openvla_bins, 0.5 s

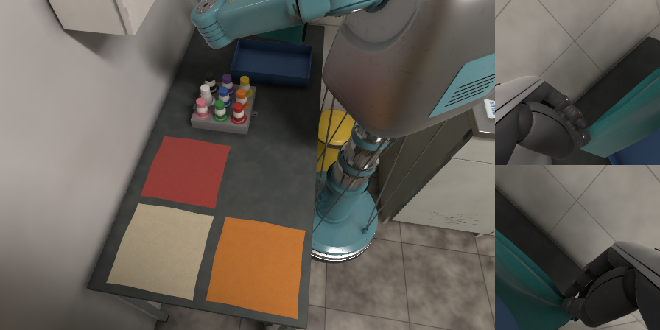R 189 -526 1084, 1 55 84, 15 -83 54, 0, tips 16 41 123, 20 54 124, 3 49 124. L 2 -551 1100, 0 54 84, -15 83 -54, 2, tips 16 -46 122, 20 -60 125, 4 -66 123. Base. Camera 885, 0 -54 -84

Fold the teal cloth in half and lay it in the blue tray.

128 128 128 128 128 128 0 128 128 128 128 128 128 128 128 128 128 128 128 128 128 128 0 128 128 128 128 128 128 128 128 128 128 128 128
